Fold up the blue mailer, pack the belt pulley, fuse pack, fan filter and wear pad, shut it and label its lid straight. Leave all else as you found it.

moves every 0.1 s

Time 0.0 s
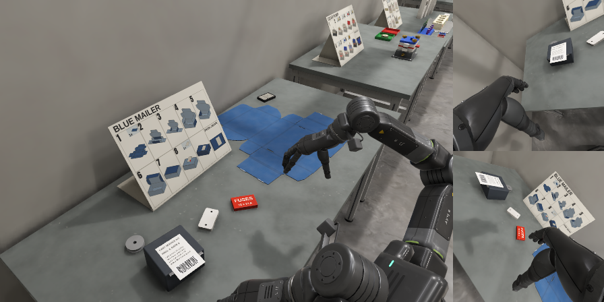C537 R556649423500600500403500525096t515488623i521606624m504606625r487607622l472604602e647639410 L512641315501600501597500476096t515512623i521394624m504394625r487393622l472396602e511626242

R501499499 L501499499
R501497499 L501497499
R502492498e499499506 L502492498e502494500
R503485498500500501500e499496509 L504485498501500501500e504488499
R504479498e500489510 L505479498e506482499
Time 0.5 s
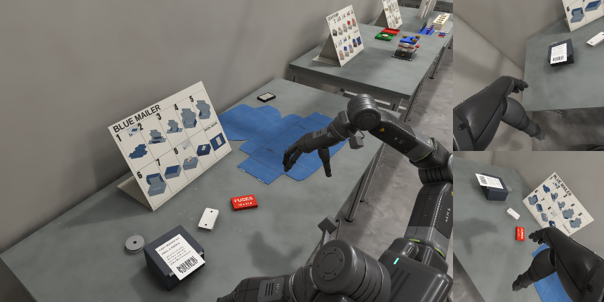C537 R557646423499600500403499525096t515488623i521606624m504606625r487607622l472604602e647638411 L512638315500600501597500476096t515512623i521394624m504394625r487393622l472396602e512623241

R504477498501500501500e500482509 L504477498500500501500e506481500
R502473498e501476507 L501473498e507478501
R501469499e500472506 L501469499e508477502
R500471499e500472505 L501472499e508478501
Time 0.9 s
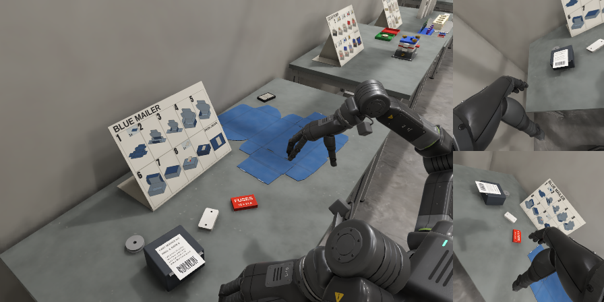C537 R558635422498600501403498525096t515488623i521606624m504606625r487607622l472604602e648629414 L514627315499600501597501476096t515512623i521394624m504394625r487393622l472396602e515614241

R500474499e502473504 L501475499e507478500
R500475499e503473503 L500476498e507479499
R501475499e503473502 L500475499e508478499
R501477498e503474502 L500477499e507480499
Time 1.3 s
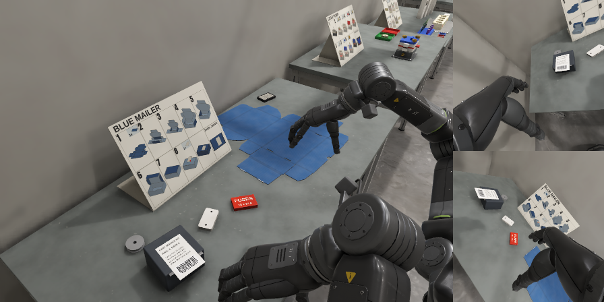C537 R558625422498600501403498525096t515488623i521606624m504606625r487607622l472604602e649617415 L514617315499600501597501476096t515512623i521394624m504394625r487393622l472396602e518605241

R500477498e503474501 L500478499e507480499
R500477499e503474501 L501478499e507480499
R500478499e504475501 L500479498e507481499
R500478499e504474500 L500478499e506481500
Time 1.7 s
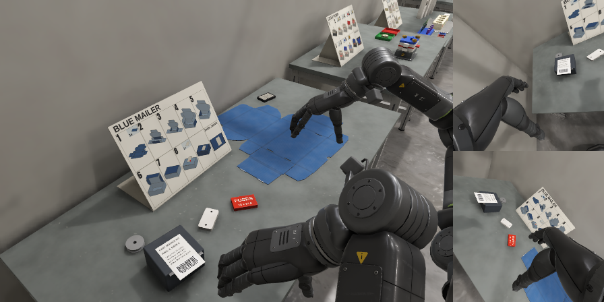C537 R558616422498600501403498525096t515488623i521606624m504606625r487607622l472604602e650607415 L513609315499600501597501476096t515512623i521394624m504394625r487393622l472396602e521597240

R500478499e504473500 L500478499e507481500
R500475499e503471499 L501476499e507479501
R500477499e503473499 L500478499e506481500
R500479499e503475499 L500480499e506482501
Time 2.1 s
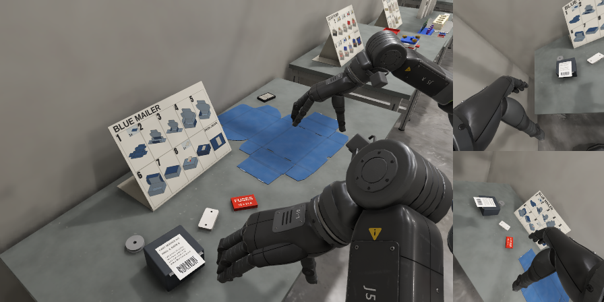C537 R558607422498600501403498525096t515488623i521606624m504606625r487607622l472604602e651595414 L513600315499600501597501476096t515512623i521394624m504394625r487393622l472396602e524589240

R500480499500500500500e503476499 L500481499e505483501
R500478499e502475499 L500479499e505483501
R500479499e502475499 L499479498e505483502
R500479499e502475499 L499479498e505484502
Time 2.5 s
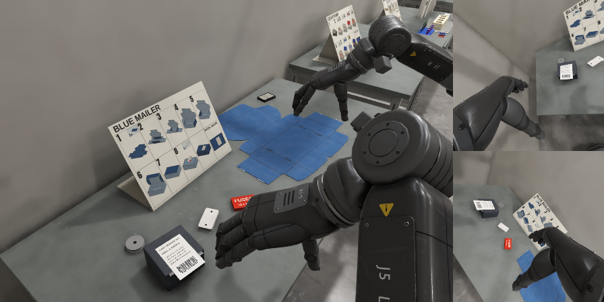C537 R557600423499600500403499525096t515488623i521606624m504606625r487607622l472604602e652584414 L513592315499600501597501476096t515512623i521394624m504394625r487393622l472396602e526582240

R499479499500500500500e502475499 L499480499e504484502
R499479499e501475500 L500480499e504484503
R499480499e501475500 L500481499500500499500e503485503
R499482499500500500500e502477500 L499483499e502487503
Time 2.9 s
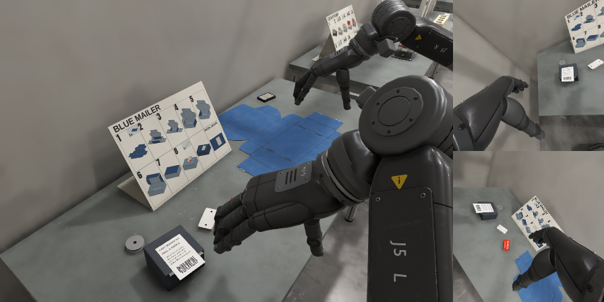C537 R557592423499600500403499525096t515488623i521606624m504606625r487607622l472604602e653574413 L513584315500600501597500476096t515512623i521394624m504394625r487393622l472396602e528576241

R499486499e501482501 L499487499e501491504
R499491499e500490501 L499492499e500497505
R499497498 L499497499e499502505
hold
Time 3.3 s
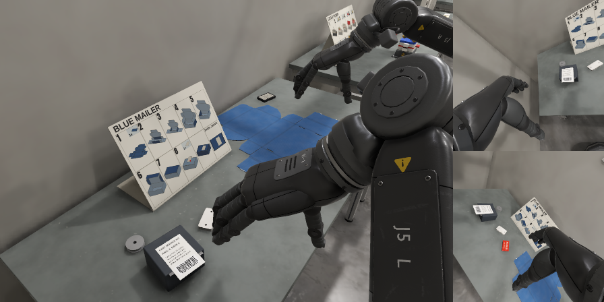C537 R556589423499600500403499525096t515488623i521606624m504606625r487607622l472604602e653569414 L512581315501600501597500476096t515512623i521394624m504394625r487393622l472396602e528575242

R500498499500500500500
hold
hold
hold
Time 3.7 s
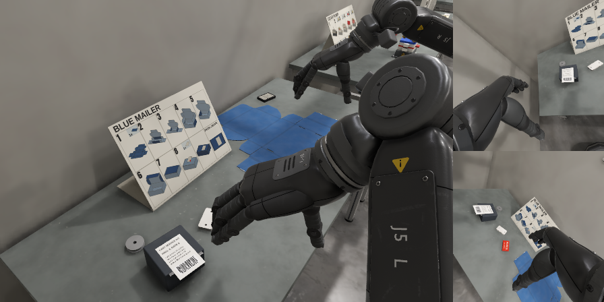C537 R556589423499600500403499524096t515488623i521606624m504606625r487607622l472604602e653568414 L512581315500600501597500476096t515512623i521394624m504394625r487393622l472396602e527575242

B500498499
B500494498
B500489496
B499484494
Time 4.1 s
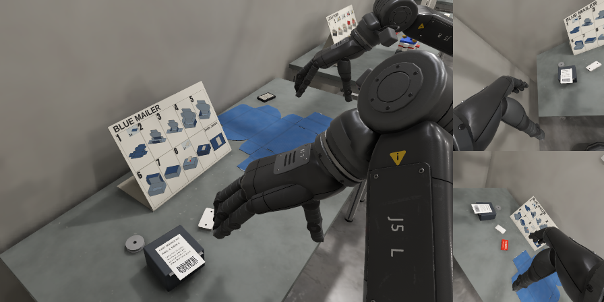C537 R558588426500600500403499525096t515488623i521606624m504606625r487607622l472604602e654569416 L513581318500600501597500475096t515512623i521394624m504394625r487393622l472396602e528575245

B499478492
B499472490
B499468488
B499464486
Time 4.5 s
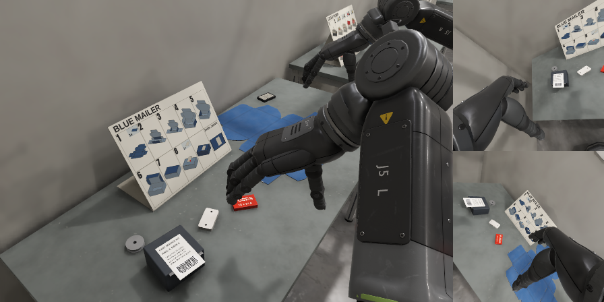C537 R566589440499600500404499528096t515488623i521606624m504606625r487607622l472604602e661569425 L517581334500600501596500472096t515512623i521394624m504394625r487393622l472396602e530575258

B499459484
B499454483
B498451482
B498448481
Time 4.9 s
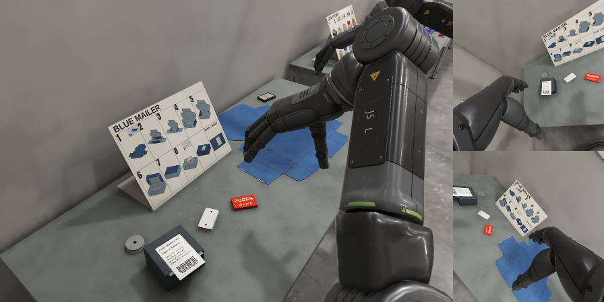C537 R579589461500600500406499533096t515488623i521606624m504606625r487607622l472604602e673569441 L525581358501600501594500467096t515512623i521394624m504394625r487393622l472396602e534575281

B498444479
B498442478
B497439477
B497438477
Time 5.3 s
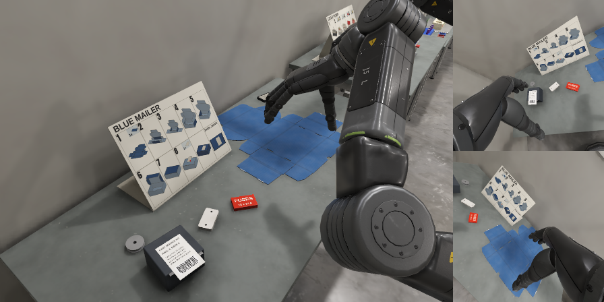C537 R597589487500600500408499539096t515488623i521606624m504606625r487607622l472604602e689569460 L537581387501600501592500461096t515512623i521394624m504394625r487393622l472396602e541575309

B497435477
B498435476
B498435476
B497435475
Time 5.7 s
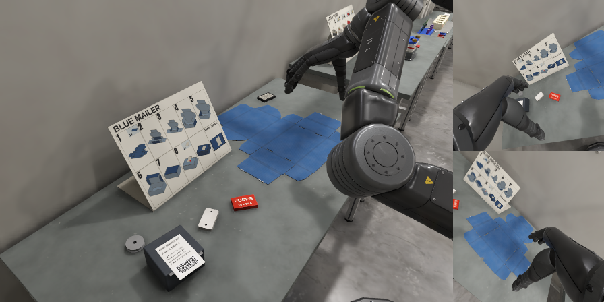C537 R619589514499600500411499545096t515488623i521606624m504606625r487607622l472604602e709568481 L552581419501600501589500455096t515512623i521394624m504394625r487393622l472396602e550575340

B497435476
B497437476
B498438477
B498440477
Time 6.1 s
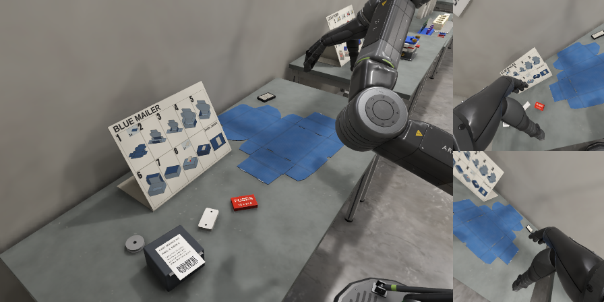C537 R643589539499600500414499551096t515488623i521606624m504606625r487607622l472604602e730568500 L570581448501600501586500449096t515512623i521394624m504394625r487393622l472396602e562575370

B498441478
B497445479
B498448481
B498451482
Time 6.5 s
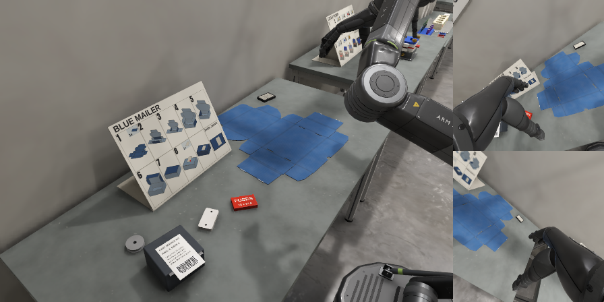C537 R664589559499600500417499556096t515488623i521606624m504606625r487607622l472604602e750568516 L586581473501600500583500444096t515512623i521394624m504394625r487393622l472396602e574575396

B499455484
B499459485
B499465487
B499469488
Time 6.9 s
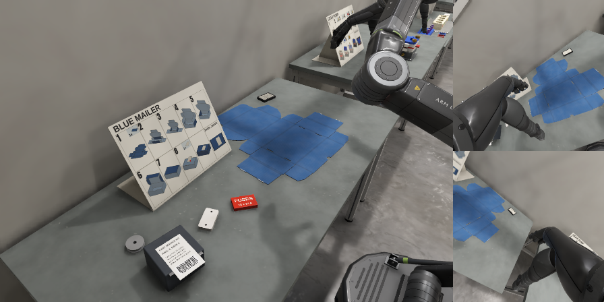C537 R681589573499600500420499560096t515488623i521606624m504606625r487607622l472604602e765568526 L598581491501600500580500440096t515512623i521394624m504394625r487393622l472396602e584575415

B499474490
B499479492
B499485494
B500490496
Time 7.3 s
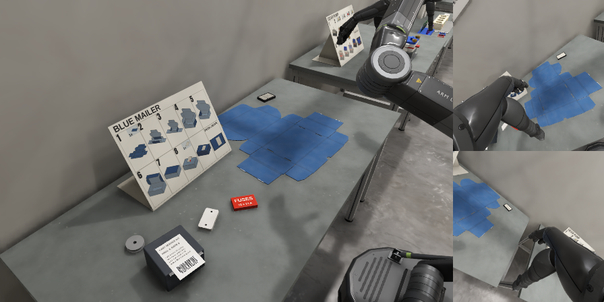C537 R689589579499600500421499561096t515488623i521606624m504606625r487607622l472604602e773568532 L605581498501600500579500439096t515512623i521394624m504394625r487393622l472396602e589575425

B500495499
hold
hold
hold
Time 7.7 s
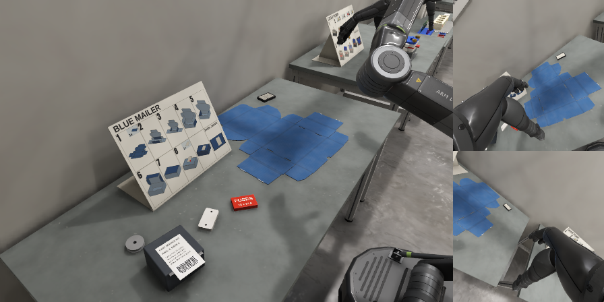C537 R689588579500600500421499561096t515488623i521606624m504606625r487607622l472604602e774568533 L605581499501600501579500439096t515512623i521394624m504394625r487393622l472396602e590575426

hold
hold
hold
hold
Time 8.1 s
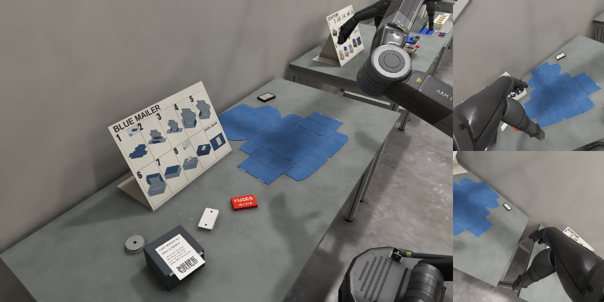C537 R690589580499600500421499561096t515488623i521606624m504606625r487607622l472604602e774568533 L606581499501600500579500439096t515512623i521394624m504394625r487393622l472396602e590575426

hold
hold
R500499499 L498503501
L493509505501501499500
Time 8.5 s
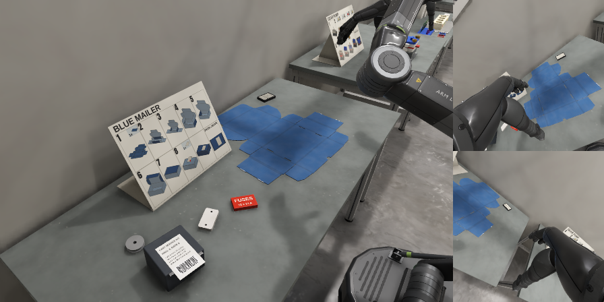C537 R690589580500600500421499561096t515488623i521606624m504606625r487607622l472604602e774568533 L605582500501600501579500439096t515512623i521394624m504394625r487393622l472396602e590575426

L487518510502501498500e495520504
L481526514502502497500e494530505
L476536518502502497500e493537505
L472545520503502497500e493543503
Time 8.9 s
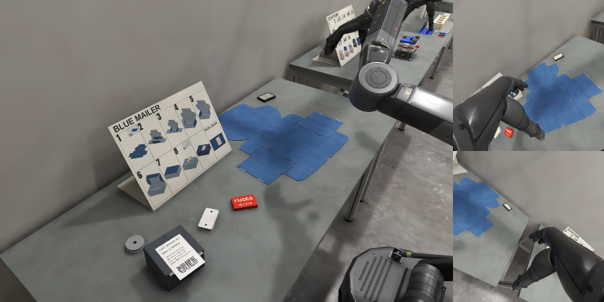C537 R690589580500600500421499561096t515488623i521606624m504606625r487607622l472604602e774569533 L597594506505600503577498437096t515512623i521394624m504394625r487393622l472396602e588585428

L470552519503502498500e494549501
L468562517503502498500e496556499
L467569515e498560497
L469573511502501500500e502560494
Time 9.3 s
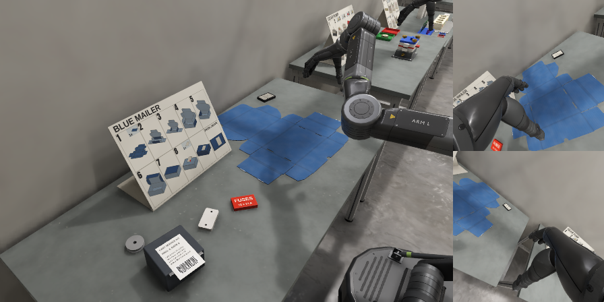C537 R689589580500600500421499561096t515488623i521606624m504606625r487607622l472604602e774568533 L585619514507600506576498435096t515512623i521394624m504394625r487393622l472396602e586606427

L472576506501502501500e506560492
L475576501500502502500e509558489
L479575496499501503500e511553487
L484571492498501503500e513548486
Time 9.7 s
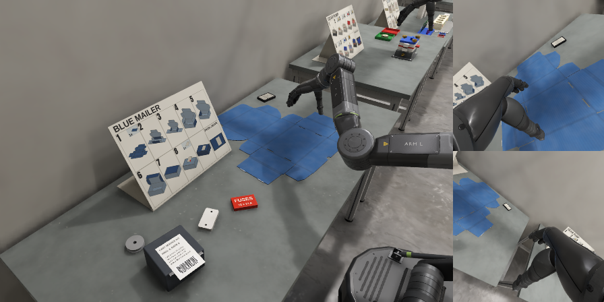C537 R689589580500600500421499561096t515488623i521606624m504606625r487607622l472604602e774569533 L575650514505600505574499433096t515512623i521394624m504394625r487393622l472396602e589629423

L488563490498501503500e514541486
L492554489498501503500e513534488
L495543490498501503500e511527490
L497528492498501502500e508518493
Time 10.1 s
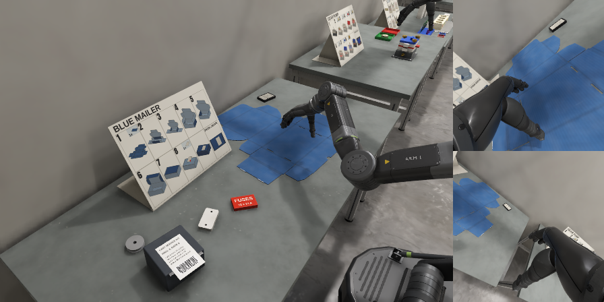C537 R689589580500600500421499561096t515488623i521606624m504606625r487607622l472604602e774569533 L572671511502600501573500432096t515512623i521394624m504394625r487393622l472396602e594644418

L499515495
hold
hold
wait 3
L500498498
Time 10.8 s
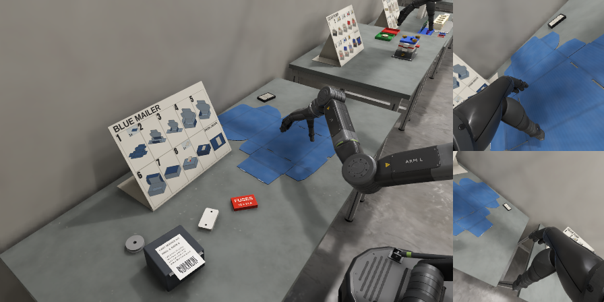C537 R690589580500600500421499561096t515488623i521606624m504606625r487607622l472604602e774569533 L572673510501600500573499432096t515512623i521394624m504394625r487393622l472396602e595646417

hold
hold
hold
L500502499t500497501i500503501m500504500r500504500l500503502
L500505498t500491501i500509501m500509500r500510500l500507504
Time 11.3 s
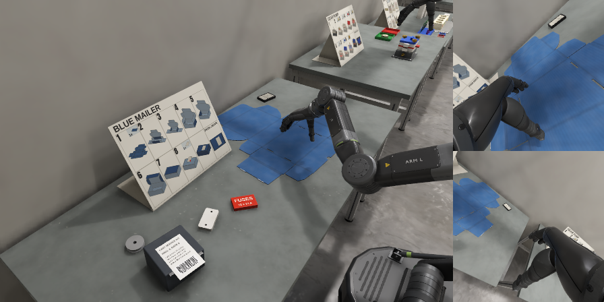C537 R690589580500600500421499561096t515488623i521606624m504606625r487607622l472604602e774569533 L572673510501600500573499432096t515512623i521395624m504394625r487394622l472396602e595646417

L500510498t500488501i500511501m500512500r500512500l500509504
L500513499t500488500i500512500m500512500r500512500l501509504
L500515499t500492500i500507500m500506500r500505500l501505502
L501515499t500488501i500506501m500504500r500506500l500505502
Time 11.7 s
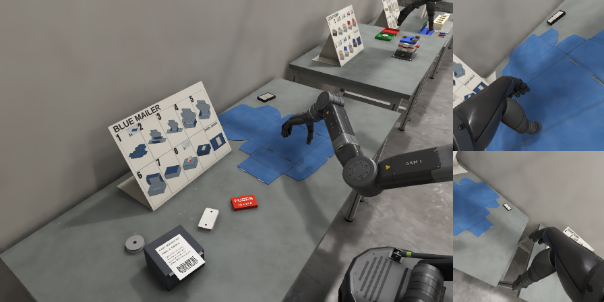C537 R689589580500600500421499561096t515488623i521606624m504606625r487607622l472604602e774569533 L572678510501600500573499432074t515498624i521409625m504408625r488408622l472406607e596648416

L500515499499500500500t500497500i500501500m500502500r500502500
L500514499t500493500i500503500r500504500l500503501
L500511499t501478498i500511500m500506500
L500508499t500501500i500502500m500503500
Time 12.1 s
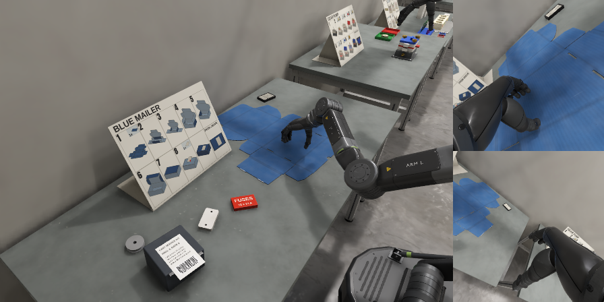C537 R690589580500600500421499561096t515488623i521606624m504606625r487607622l472604602e774569533 L572684510501600499573498432060t515487625i521414626m504411625r488411622l472410609e598650416

L500504499
hold
hold
hold
